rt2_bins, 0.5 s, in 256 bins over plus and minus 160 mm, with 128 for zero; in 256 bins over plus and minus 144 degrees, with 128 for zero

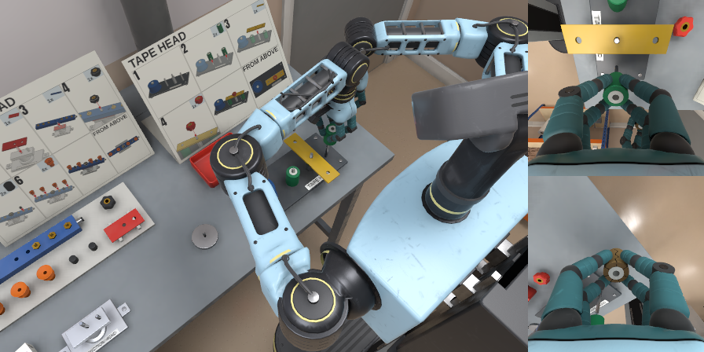R 435 -257 950, 0 0 -100, -67 -74 0, 9, tips 19 -12 131, 19 13 131, -19 13 130, -19 -12 130. L 373 -145 991, -1 0 -100, 100 -1 -1, 8, tips 19 12 130, 19 -12 131, -19 -12 131, -19 12 130. Base. Camera 14 370 1816, 39 -32 -87, -64 -77 0

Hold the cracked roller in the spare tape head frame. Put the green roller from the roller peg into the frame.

0 128 129 129 128 128 128 255 128 128 128 128 128 128 128 128 128 128 128 128 127 130 128 128 128 128 255 128 128 128 128 128 128 128 128 128 128 128 128 128 128 128
